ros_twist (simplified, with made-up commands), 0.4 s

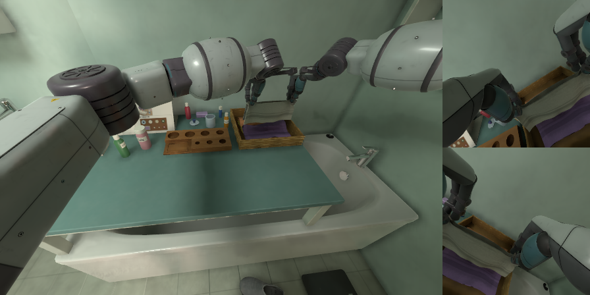R 912 -406 216, 19 0 -98, 98 1 19, 0, tips 20 46 153, 30 64 155, 6 63 154. L 907 -215 215, 18 1 -98, -98 -1 -18, 0, tips 22 -46 153, 30 -67 155, 6 -65 155. Base. Head -6 41. Camera 239 -8 529, 75 -7 -66, -10 -100 0

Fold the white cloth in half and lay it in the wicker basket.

right_twist: {linear: {x: 0.093, y: -0.009, z: -0.012}, angular: {x: 0.00, y: -0.02, z: 0.00}}
right_gripper: {position: 0.000}
right_thumb: {thumb_x: 0.000, thumb_y: 0.000, thumb_z: 0.000}
right_index: {index_x: 0.000, index_y: 0.000, index_z: 0.000}
right_middle: {middle_x: 0.000, middle_y: 0.000, middle_z: 0.000}
left_twist: {linear: {x: 0.095, y: -0.006, z: -0.010}, angular: {x: 0.00, y: -0.03, z: 0.00}}
left_gripper: {position: 0.000}
left_thumb: {thumb_x: 0.000, thumb_y: 0.000, thumb_z: 0.000}
left_index: {index_x: 0.000, index_y: 0.000, index_z: 0.000}
left_middle: {middle_x: 0.000, middle_y: 0.000, middle_z: 0.000}
cmd_vel: {linear: {x: 0.000, y: 0.000}, angular: {z: 0.000}}
head: {pan: 0.00, tilt: 0.00}
